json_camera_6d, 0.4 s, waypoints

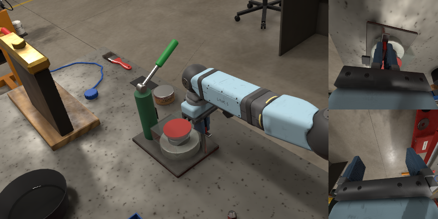R 483 -439 1264, 15 78 61, -77 48 -42, 94. L 112 50 1049, 15 78 61, -75 49 -44, 8. Camera 817, -15 -78 -61
{"right": {"position": [0.483, -0.439, 1.264], "rotation": [0.616, 0.404, -0.676, -0.773, 0.477, -0.419], "gripper": 0.094}, "left": {"position": [0.112, 0.050, 1.049], "rotation": [0.641, 0.387, -0.662, -0.752, 0.490, -0.441], "gripper": 0.008}}

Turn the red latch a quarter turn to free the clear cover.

{"right": {"position": [0.483, -0.439, 1.264], "rotation": [0.616, 0.404, -0.676, -0.773, 0.477, -0.419], "gripper": 0.094}, "left": {"position": [0.112, 0.050, 1.048], "rotation": [0.983, -0.060, -0.172, -0.098, 0.622, -0.777], "gripper": 0.006}}
